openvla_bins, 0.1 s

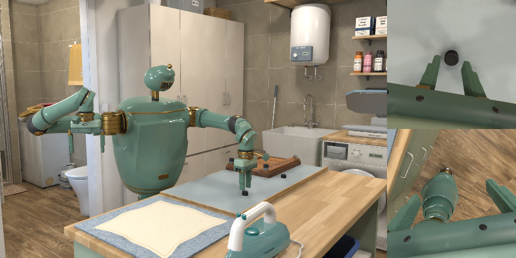R -429 85 1418, 0 99 14, -100 2 -10, 110. L 216 238 1464, 0 99 15, -65 11 -75, 36. Base. Camera 497, 0 -99 -14

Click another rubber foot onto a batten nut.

128 128 128 128 128 128 255 128 130 128 128 128 128 83 128 128 128
